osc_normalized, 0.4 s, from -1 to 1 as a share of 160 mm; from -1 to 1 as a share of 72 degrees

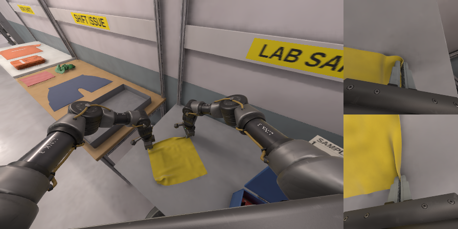R 580 -167 814, -1 -1 -100, 98 20 -1, 3. L 518 106 816, -1 -1 -100, 98 19 -1, 5. Base. Head -6 47. Camera 128 -8 1547, 68 -7 -73, -10 -100 0

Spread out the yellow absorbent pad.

[-0.083, -0.069, 0.437, 0.000, -0.008, -0.039, 0.92, -0.010, -0.067, 0.430, 0.002, -0.005, -0.033, 1.00, 0.000, 0.000, 0.000, 0.000, 0.000]
